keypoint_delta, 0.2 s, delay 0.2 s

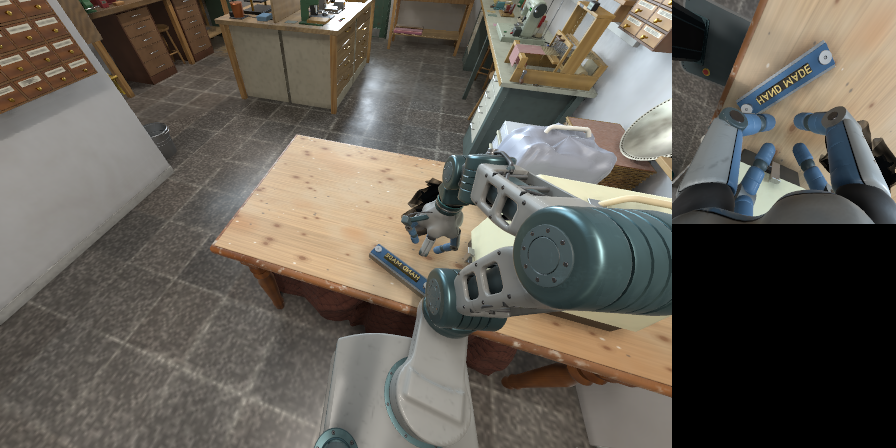R 262 575 374, 0 100 0, 53 0 85, 41, tips 0 -29 158, 31 0 158, 0 31 158, -31 0 158. Camera 725, 0 79 61, 100 0 0

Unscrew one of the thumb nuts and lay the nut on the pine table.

R503507488502500514498500486t500506498i488500497m500488497r512500497
